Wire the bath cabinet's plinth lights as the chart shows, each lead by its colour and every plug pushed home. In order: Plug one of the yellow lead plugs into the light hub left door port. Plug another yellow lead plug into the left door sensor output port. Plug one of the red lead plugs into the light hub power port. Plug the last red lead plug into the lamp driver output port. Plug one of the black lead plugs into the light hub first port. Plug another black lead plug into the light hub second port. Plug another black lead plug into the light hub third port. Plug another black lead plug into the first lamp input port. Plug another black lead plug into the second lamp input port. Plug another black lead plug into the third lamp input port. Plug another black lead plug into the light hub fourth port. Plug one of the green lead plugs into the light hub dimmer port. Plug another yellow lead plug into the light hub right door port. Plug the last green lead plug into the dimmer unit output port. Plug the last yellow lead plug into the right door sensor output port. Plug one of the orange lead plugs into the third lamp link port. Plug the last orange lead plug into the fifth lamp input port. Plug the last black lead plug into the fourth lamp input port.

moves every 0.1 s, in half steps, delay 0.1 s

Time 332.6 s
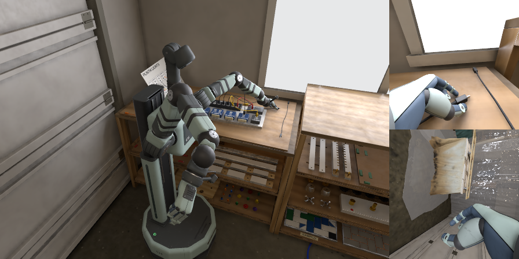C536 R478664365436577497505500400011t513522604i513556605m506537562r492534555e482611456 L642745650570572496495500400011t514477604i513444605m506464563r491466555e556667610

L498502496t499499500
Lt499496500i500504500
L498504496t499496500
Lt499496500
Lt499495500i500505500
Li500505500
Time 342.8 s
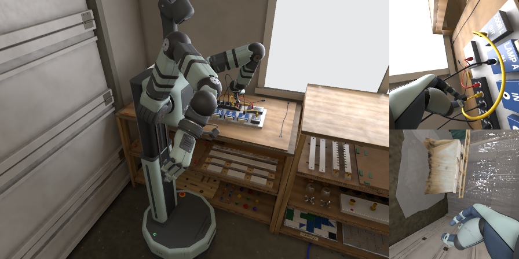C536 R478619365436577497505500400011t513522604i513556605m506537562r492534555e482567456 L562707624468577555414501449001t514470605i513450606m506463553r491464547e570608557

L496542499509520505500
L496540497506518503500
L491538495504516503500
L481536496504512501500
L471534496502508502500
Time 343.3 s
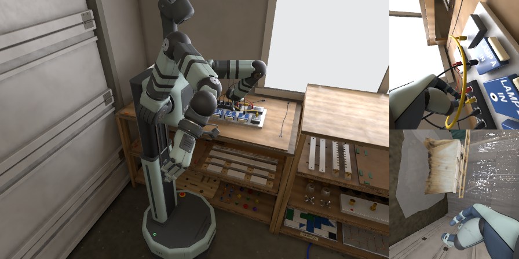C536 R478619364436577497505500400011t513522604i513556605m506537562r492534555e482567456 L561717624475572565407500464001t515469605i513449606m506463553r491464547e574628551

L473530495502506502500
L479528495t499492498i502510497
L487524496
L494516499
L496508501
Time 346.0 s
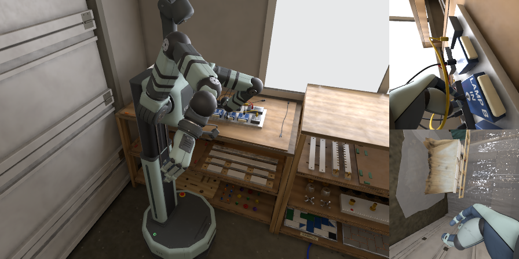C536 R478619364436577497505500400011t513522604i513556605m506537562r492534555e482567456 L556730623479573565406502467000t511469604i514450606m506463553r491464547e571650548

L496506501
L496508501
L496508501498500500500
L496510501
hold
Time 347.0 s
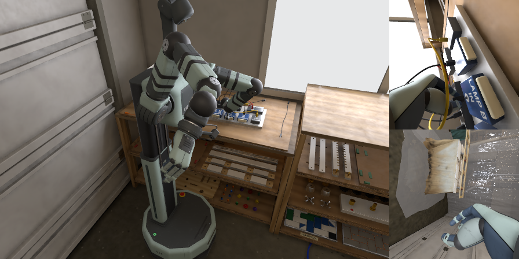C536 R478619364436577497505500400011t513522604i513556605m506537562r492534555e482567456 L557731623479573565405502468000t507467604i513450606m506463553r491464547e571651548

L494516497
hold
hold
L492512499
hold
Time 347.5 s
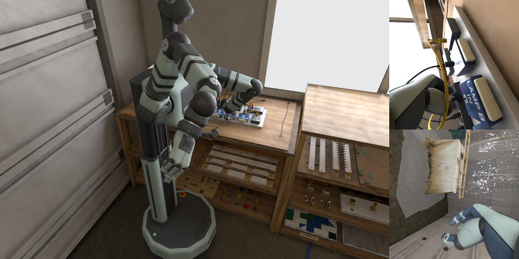C536 R478619364436577497505500400011t513522604i513556605m506537562r492534555e482567456 L557732622480573566405503468000t505466603i513450606m506463553r491464547e571652547

hold
hold
L490512499
hold
L488512502
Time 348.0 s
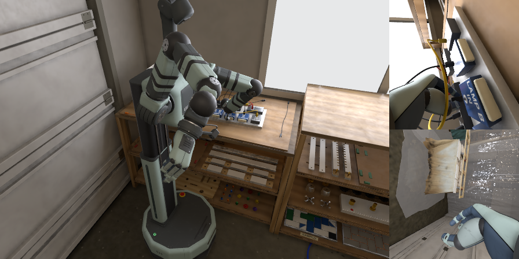C536 R478619364436577497505500400011t513522604i513556605m506537562r492534555e482567456 L557732622480573566405503468000t504466603i513450606m506463553r491464547e571652547

hold
L486512502
hold
hold
hold
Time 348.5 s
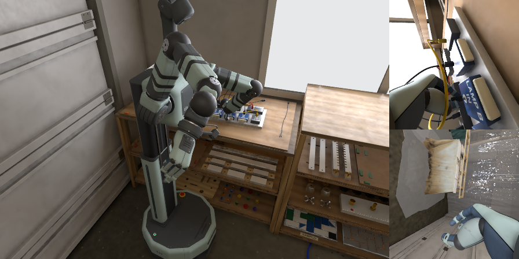C536 R478619364436577497505500400011t513522604i513556605m506537562r492534555e482567456 L556732622480573566405503468000t504465602i513449606m506463553r491464547e570652547

L486512504
L485512506
L483512508
L483514508
hold
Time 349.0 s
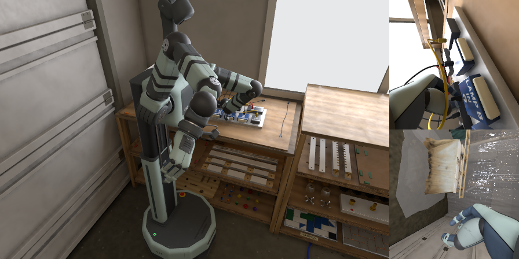C536 R478619364436577497505500400011t513522604i513556605m506537562r492534555e482567456 L556732622480573565405503468000t504465602i513449606m506463553r491464547e570653547

L485512506
hold
hold
hold
L487510506
L491508505
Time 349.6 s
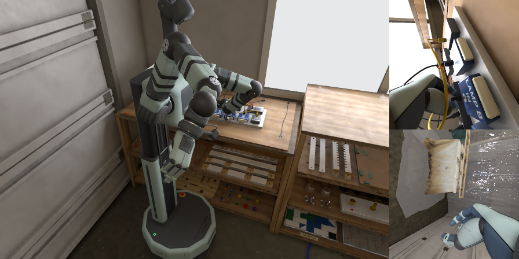C536 R478619364436577497505500400011t513522604i513556605m506537562r492534555e482566456 L556732622481573565405503468000t504465602i513449606m506463553r491464547e570653547

L492506503
L492506503
L492506503
hold
hold
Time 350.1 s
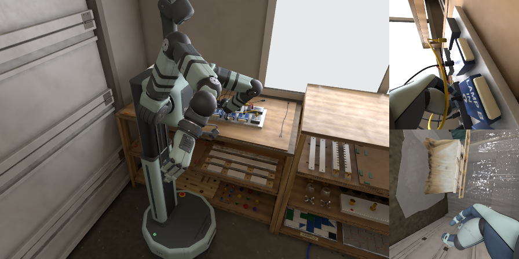C536 R478619364436577497505500400011t513522604i513556605m506537562r492534555e482567456 L556732622480573565405503468000t505465603i513449606m506463553r491464547e571652547

Lt511476488i506530484
Lt509489496i503518493m500500502r500501503
Lt508504501i500503498m500501506r500502507
Lt507510502i499497499m500501508r500501506
Lt507510501r500500505
Lt505508501i499497500m500500504r500500503
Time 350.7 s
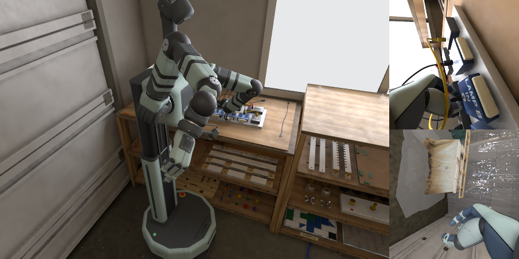C536 R478619364436577497505500400011t513522604i513556605m506537562r492534555e482567456 L556732622479573565406502467004t511472604i513447605m506464560r491466553e571652548

Lt501503500
hold
L498496500t498499500i500501500
L500494500t499499500
L500492500
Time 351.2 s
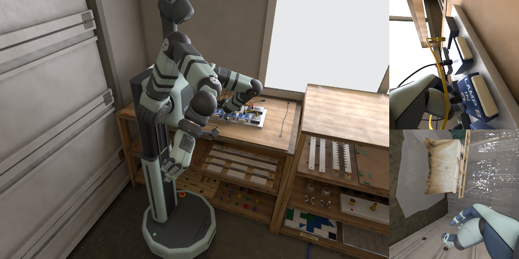C536 R478619364436577497505500400011t513522604i513556605m506537562r492534555e482567456 L555732623479573564406502467009t513476605i513445605m506464562r491466556e571652548

L500490502
L500490502
L500492500
hold
L498498500
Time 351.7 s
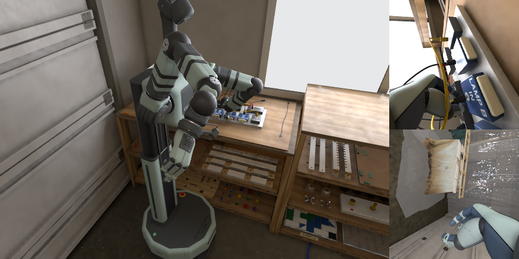C536 R478619365436577497505500400011t513522604i513556605m506537562r492534555e482567456 L556730623479574564406502467008t513476605i513446605m506464562r491466556e571650548

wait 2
L498498500t500497500i501504500
L498496500t500495500i501505500
Lt500495500i501505500
Lt500495500i500505500
Lt500493498i501508498
Lt502479492i504521491m500500498r500500498
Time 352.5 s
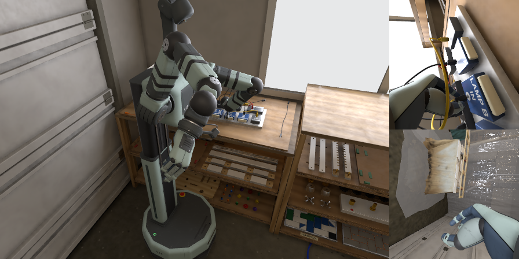C536 R478619364436577497505500400011t513522604i513556605m506537562r492534555e482567456 L556730623479573564406502467002t513472605i513450606m506464562r491466556e571649548

Lt504467483i507533481m500500497
Lt505464480i508535478r500500497
Lm500500497
Lm500500497r500500498
Lr500500498
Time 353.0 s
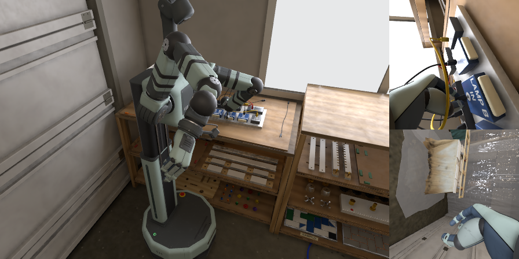C536 R478619365436577497505500400011t513522604i513556605m506537562r492534555e482567456 L556730623479573564406502467000t513470604i513452606m506464559r491466553e571649548

Lm500500497r500500498
L496500501
Lm500500497r500500498
L496500501
hold
Lm500499499r500499498
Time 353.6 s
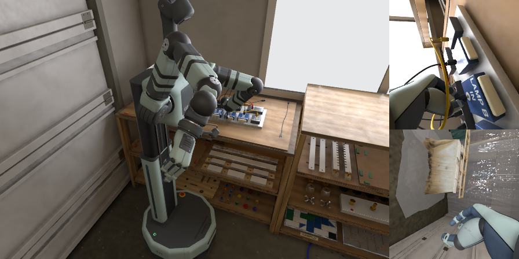C536 R478619364436577497505500400011t513522604i513556605m506537562r492534555e482567456 L556730623479573565405502467000t513470604i513452606m506463554r491466549e571650548

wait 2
L496502501
L496504501r500499499
L496506499
L496508499
L496510499
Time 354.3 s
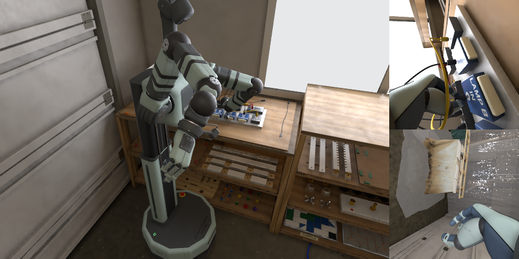C536 R478619364436577497505500400011t513522604i513556605m506537562r492534555e482567456 L556730623479573565406502467000t512469604i513452606m506462553r491464547e571650548

L496510499
L496510499
hold
hold
L496510501
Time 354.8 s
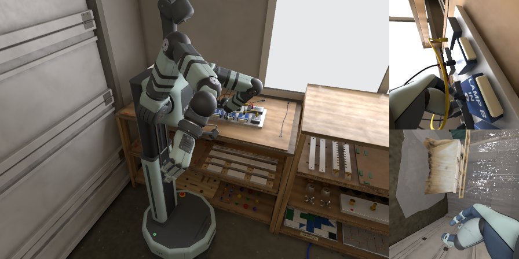C536 R478619364436577497505500400011t513522604i513556605m506537562r492534555e482567456 L556731622479573565405502467000t511469604i513451606m506462553r491464547e571651547

hold
L496512499
hold
L496510499
L494510499
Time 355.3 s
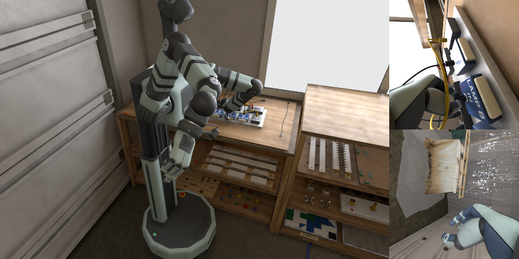C536 R478619364436577497505500400011t513522604i513556605m506537562r492534555e482567456 L556731622479573565405502467000t511469604i513451606m506462553r491464547e571651547

hold
hold
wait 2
L494510499
L496512499
L496512499
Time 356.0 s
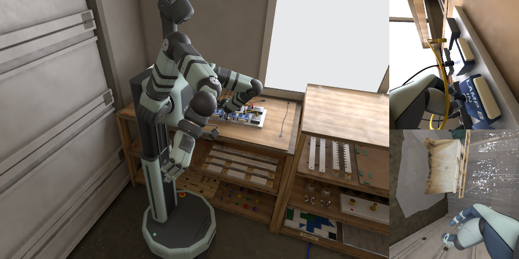C536 R478619364436577497505500400011t513522604i513556605m506537562r492534555e482567456 L556732622479573565405502468000t511469604i513451606m506462553r491464547e571652547

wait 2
L494508499
L494506499
L494502501
L496500501
hold
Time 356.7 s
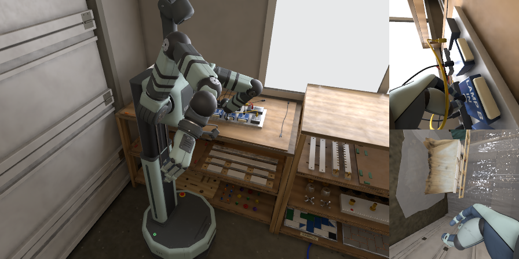C536 R478619364436577497505500400011t513522604i513556605m506537562r492534555e482567456 L556732622479573565405502467000t511469604i513451606m506462553r491464547e571652547

hold
Lt506467482
Lt504475488i505527486m500500502r500500502
Lt502493497i501509496m500502504r500502505
Lt501507500i499495499m499501508r500503506
Lt501509500i499493499r500501507
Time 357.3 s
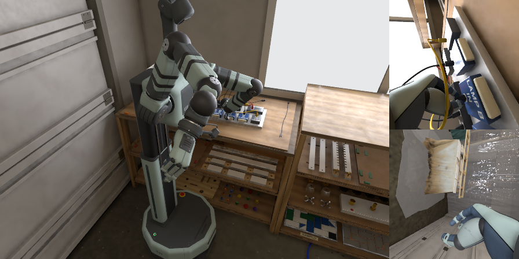C536 R478619364436577497505500400011t513522604i513556605m506537562r492534555e482567456 L556732622479573565405502467000t511469604i513450606m506464556r492465550e571651547

Lt502510501i500493500
Lt501506501i500495500m500500502
Lt500502500i500499500m500500501r500500501
L498498500t500499500
hold
L498498500t500499500
L499490496
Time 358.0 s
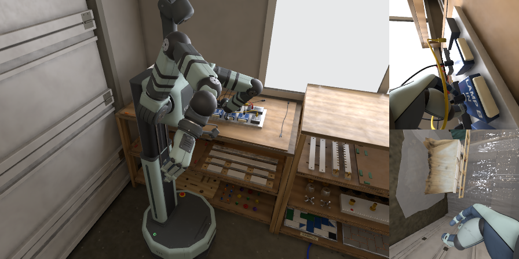C536 R478619364436577497505500400011t513522604i513556605m506537562r492534555e482567456 L556732622479573564406502467012t513478604i513443605m505464562r491466556e571651547

L503480492
L504470485
L505462479
L503458479
L502462482
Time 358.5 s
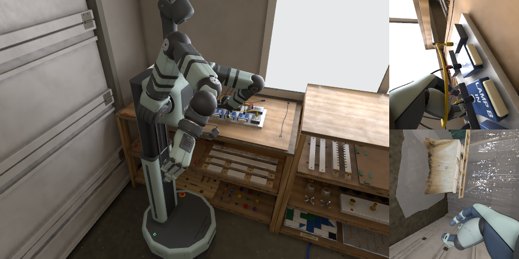C536 R478619365436577497505500400011t513522604i513556605m506537562r492534555e482567456 L557725618479574564405502467011t513477604i513443605m505464562r491466556e572645545

L502468486
L503476490
L499486494
hold
hold
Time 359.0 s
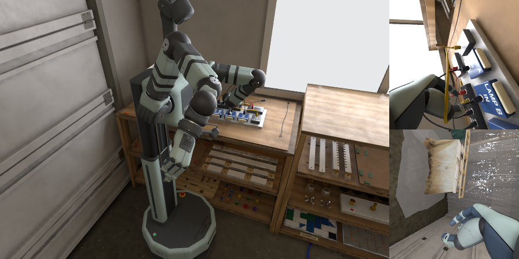C536 R478619365436577497505500400011t513522604i513556605m506537562r492534555e482567456 L558719615479574564406502467011t513477604i513443605m505464562r491466556e572636542

hold
L502482500496502499500t500501500
L504464499488504500500t499501500
L508446501482506500500t499502500
L510440501478508501500e482338599
L515444494474508501500e453324621
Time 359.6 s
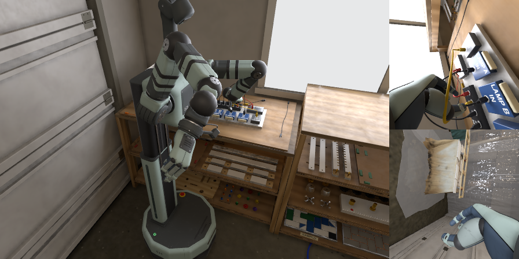C536 R478619365436577497505500400011t513522604i513556605m506537562r492534555e482567456 L560712615481578559405499470010t512477604i513443605m505464562r491466556e573623549

L520452481472510500500e425338624
L526456468470512500500e410370602
L533456461468512500500t500503501
L545462460468512500500t501500500
L553470459466512500500e445454525
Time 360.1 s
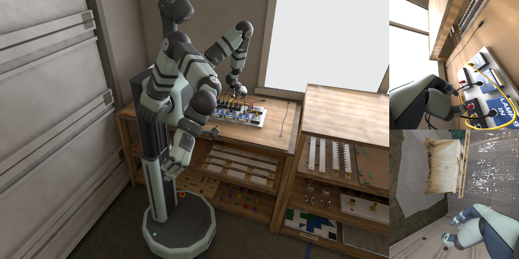C536 R478619364436577497505500400011t513522604i513556605m506537562r492534555e482567456 L568700609486592536402492481013t512479605i513443605m505464562r491466556e550582581

L554480463468512500500e474476501
L556486463468512500500e490490499
L551492469466512500500e501504508
L545496476466512500500
L542500481468512500500e506520533
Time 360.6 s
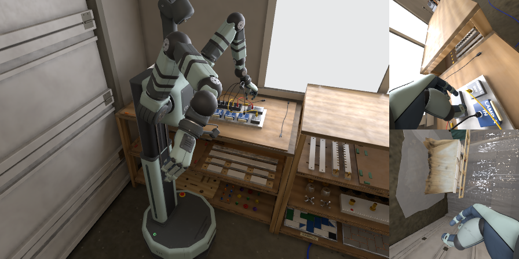C536 R478619365436577497505500400011t513522604i513556605m506537562r492534555e483567456 L581696599487599511401488494012t513478604i513443605m505464562r491466556e547579582

L542500481467512498500e514526528
L542504483467512498500
L544504480468512500500
L542504479468510500500
L542504479468510500500
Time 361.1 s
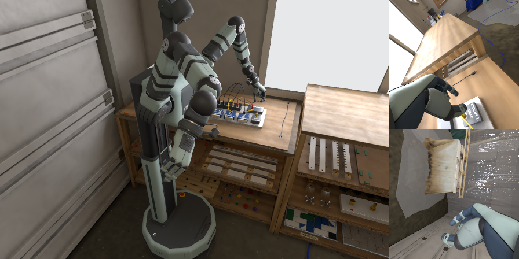C536 R478619365436577497505500400011t513522604i513556605m506537562r492534555e483567456 L593697592486598483401488509012t513478604i513443605m505464562r491466556e549586592

L544506478467512498500
L546506478467512498500
L552510477470510500500
L557514477472510500500
L562518478474510499500
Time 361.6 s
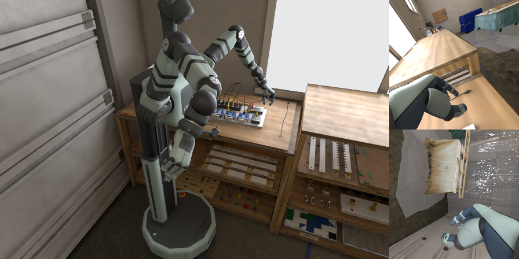C536 R478619365436577497505500400011t513522604i513556605m506537562r492534555e483567456 L606699585483588456403492523012t513478604i513443605m505464562r491466556e552600605

L564522480476508499500
L557518485480506499500
L547512488484504500500
L543508487486504500500
L539508487488504498500
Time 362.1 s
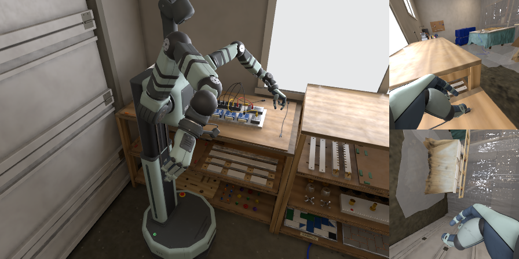C536 R478619365436577496505500400011t513522604i513556605m506537562r492534555e482567456 L622704580478577441405497531012t513478604i513443605m505464562r491466556e555624611

L535508488488504498500
L525506491490502499500
L510504497
L499498496
hold
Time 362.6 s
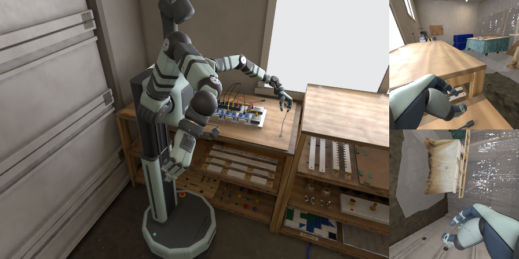C536 R478619365436577497505500400011t513522604i513556605m506537562r492534555e482567456 L631706578476572435406500534012t513478604i513443605m505464562r491466556e558639608

hold
hold
hold
L498496496
hold
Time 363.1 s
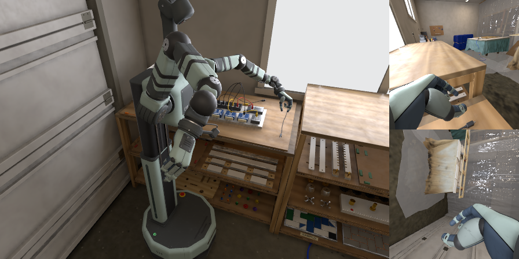C536 R478619365436577497505500400011t513522604i513556605m506537562r492534555e482567456 L630706578476572435406500534012t513478604i513443605m505464562r491466556e558639608

L496496497
hold
hold
L496498499
R496508499e502510498 L496506499e500508500
R496522499e502524498 L496518499e500522500
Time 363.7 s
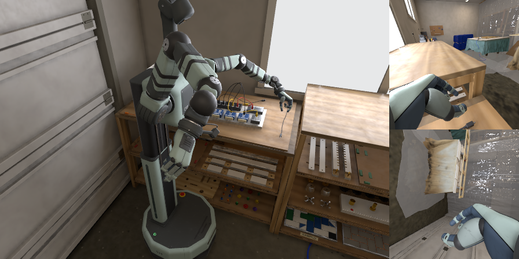C536 R478619365436577496505500400011t513522604i513556605m506537562r492534555e482567456 L630706577476572435406500534012t513478604i513443605m505464562r491466556e558639608

R496538499e504538499 L496534499e500538500
R498548498e504544498 L498544498e501550496
R498554500e504546498 L498552500e501558496
R496550501e504544498 L498548498e501554496
R496544499e502542498 L496540499e502546498
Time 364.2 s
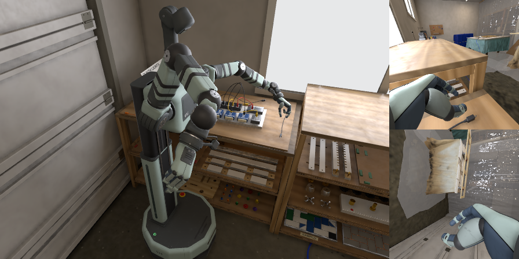C536 R478631365436577497505500400011t513522604i513556605m506537562r492534555e482576456 L630718577476572435406500534012t513478604i513443605m505464562r491466556e558649608

R496538499e502542498 L496534499e502540498
R496538499e502542500 L496536499e502542498
R496538501e504542499 L496536499e502542498
R496538501e504542499 L498536498e500540500
R496536499e504542499 L498534498e500538500
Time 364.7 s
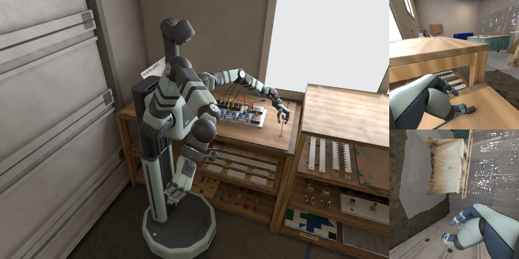C536 R478642365436577496505500400011t513522604i513556605m506537562r492534555e482587456 L630728577476572435406500534012t513478604i513443605m505464562r491466556e559660608

R496528499e502542502 L496524501e500530502
R498514498 L496510499
hold
hold
hold
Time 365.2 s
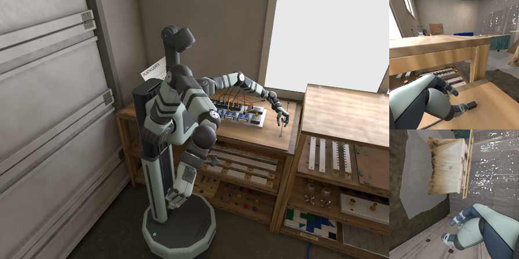C536 R478646365436577496505500400011t513522604i513556605m506537562r492534555e482594456 L630733577476572434406500534012t513478604i513443605m505464562r491466556e558666608

hold
L497504494
L495510489
L495516480
L497522476
L495526476
